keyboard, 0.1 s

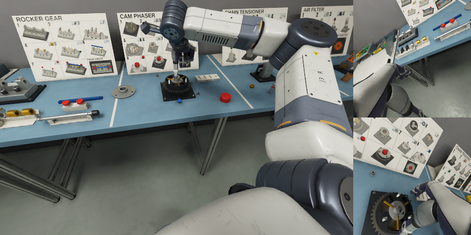R 12 269 551, 1 100 5, 30 -5 95, 87, tips 14 -5 124, 24 96 126, 6 98 125, -10 40 66, -21 39 60. L -522 220 17, 0 100 0, 51 0 -86, 96, tips 15 12 123, 21 -106 124, 4 -106 125, -13 -107 122, -28 -104 102. Base. Head -31 46. Camera 385, 0 72 70, 100 0 0

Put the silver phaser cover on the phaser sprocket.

R> a19 q1 x16 thumb 1 -1 0 index 0 -4 0 middle 0 -5 0
